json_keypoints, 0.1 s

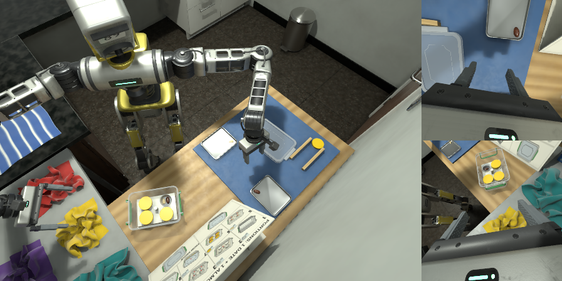R 510 -226 199, -1 71 -71, 100 1 0, 110. L 394 451 113, 22 11 -97, 44 -90 0, 66. Base. Camera 725 230 960, -45 6 -89, 15 99 -1
{"right": {"points": [511.4, -311.3, 283.7, 445.5, -227.1, 198.9, 575.5, -225.6, 199.0]}, "left": {"points": [368.0, 437.8, 229.7, 413.2, 412.6, 113.3, 375.5, 489.6, 113.6]}, "base": [0.0, 0.0, 0.000]}

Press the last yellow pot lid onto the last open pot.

{"right": {"points": [511.4, -311.3, 283.7, 445.5, -227.1, 198.8, 575.5, -225.6, 198.9]}, "left": {"points": [351.7, 484.6, 226.8, 399.7, 462.7, 110.8, 357.4, 537.3, 110.9]}, "base": [-0.1, 0.0, 0.000]}
